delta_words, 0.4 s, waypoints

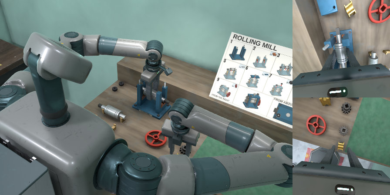R 141 930 787, 7 98 16, 91 0 -41, 51. L 40 922 1140, 0 99 13, -56 11 -82, 42. Base. Camera 1008, 1 64 77, 100 -1 0

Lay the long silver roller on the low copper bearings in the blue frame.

R right 0 L left 3 down 13 away 2 tipnear 3 tipright 6 close 10 B500500500
